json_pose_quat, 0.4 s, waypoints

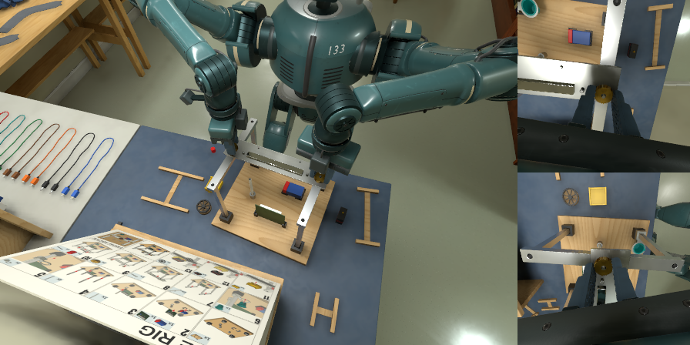R 420 -120 260, 0 0 -100, -98 -18 0, 24. L 441 103 260, 0 0 -100, 20 98 0, 24. Base. Camera 775 105 805, -47 -22 -86, -32 94 -6
{"right": {"position": [0.420, -0.120, 0.260], "rotation": [0.001, -0.769, 0.639, 0.000], "gripper": 0.024}, "left": {"position": [0.441, 0.103, 0.260], "rotation": [0.001, 0.102, 0.995, 0.000], "gripper": 0.024}, "base": [0.000, 0.000, 0.000]}

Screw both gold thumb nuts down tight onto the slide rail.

{"right": {"rotation": [0.000, -0.768, 0.640, 0.000], "gripper": 0.039}, "left": {"position": [0.442, 0.103, 0.260], "rotation": [0.001, 0.101, 0.995, 0.001], "gripper": 0.000}}
